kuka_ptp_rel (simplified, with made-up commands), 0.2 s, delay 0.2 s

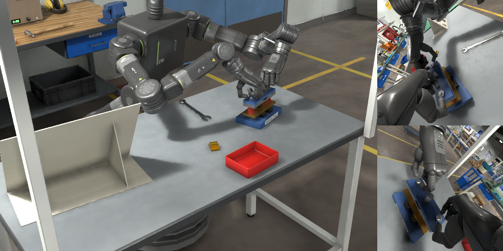R joints 85 31 -61 101 60 -82 33, 564 -66 106, 0 0 -100, 87 49 0, 13, tips 17 27 107, 17 67 107, 6 43 75, -10 40 66, -22 39 60. L joints 80 19 -42 74 85 -96 -44, 566 62 108, 0 0 -100, 2 100 0, 13, tips 17 -27 106, 18 -66 107, 7 -44 74, -10 -40 66, -22 -39 60. Torso joints 180. Base. Camera 1408 -1533 909, -54 69 -47, 80 60 -4

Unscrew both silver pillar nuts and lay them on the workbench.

R: GRIP(11.2)
R: SET_thumb({thumb_x 0.0, thumb_y 2.0, thumb_z 0.0})
R: SET_index({index_x 0.2, index_y -1.1, index_z 0.2})
L: PTP_REL {A1 0.03, A2 -0.07, A3 -0.03, A4 -0.11, A5 -0.02, A6 0.02, A7 -0.04}
L: GRIP(11.2)
L: SET_thumb({thumb_x -0.7, thumb_y -2.5, thumb_z 0.1})
L: SET_index({index_x 0.0, index_y 2.0, index_z 0.0})
